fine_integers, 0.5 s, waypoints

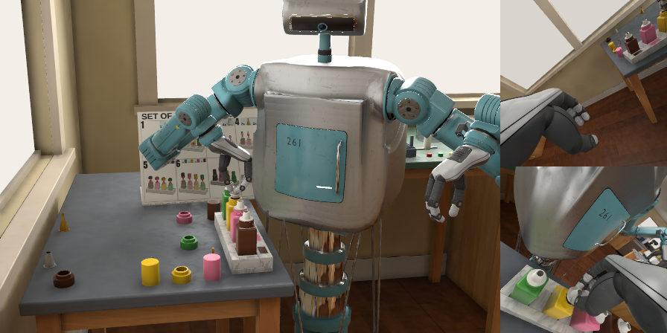R 272 -137 147, 1 -1 -100, -51 86 -1, 6, tips 15 34 124, 22 59 125, 5 50 125. L 328 389 198, 0 0 -100, -87 50 0, 31, tips 15 -24 124, 21 -70 125, 4 -70 125. Base. Camera 1464 605 588, -83 -49 -26, -51 86 1
27167,-13749,14729,-8206,30266,-125,599,1529,3366,12416,2193,5921,12528,452,5009,12499,32848,38950,19782,15766,-27169,-28,3060,1481,-2433,12428,2124,-6974,12515,389,-7011,12537,0,0,0

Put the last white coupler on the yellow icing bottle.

27328,-13763,13737,-8220,30258,-126,0,1667,4231,12185,2100,5081,12226,455,5046,12525,32862,38955,19752,15765,-27168,-29,3115,1501,-2487,12427,2098,-7033,12518,392,-6963,12531,6,0,3
